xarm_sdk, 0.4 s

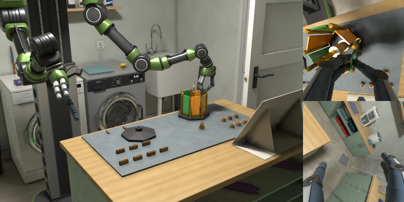R 845 -223 1214, 80 -4 -59, 53 -41 74, 126, tips 0 -75 146, 12 74 147, -12 74 147. L 466 712 1007, 0 -20 -98, 28 94 -19, 0, tips 0 5 143, 12 -10 146, -12 -9 147. Base. Camera 1840 -537 1573, -80 51 -32, 54 84 -2
right.set_servo_cartesian([845.0, -223.0, 1213.8, 128.6, -18.2, 73.2])
right.set_gripper_position(850)
right.move_thumb(0.0, -74.9, 145.6)
right.move_index(11.5, 73.7, 146.7)
right.move_middle(-11.5, 73.7, 146.7)
left.set_servo_cartesian([465.8, 712.5, 1006.6, -169.1, 3.0, 164.1])
left.set_gripper_position(0)
left.move_thumb(0.0, 5.5, 142.9)
left.move_index(11.5, -9.9, 145.8)
left.move_middle(-11.5, -8.9, 146.8)
base.move(0.0, 0.0, 0.0)

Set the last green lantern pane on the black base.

right.set_servo_cartesian([844.9, -223.2, 1213.8, 128.6, -18.2, 73.2])
right.move_index(11.5, 73.6, 146.8)
right.move_middle(-11.5, 73.6, 146.8)
left.set_servo_cartesian([465.1, 712.0, 993.2, -169.1, 2.9, 164.1])
left.move_thumb(0.0, -11.8, 133.5)
left.move_index(11.5, 6.4, 138.4)
left.move_middle(-11.5, 8.8, 138.7)
base.move(-0.1, -0.1, 0.0)
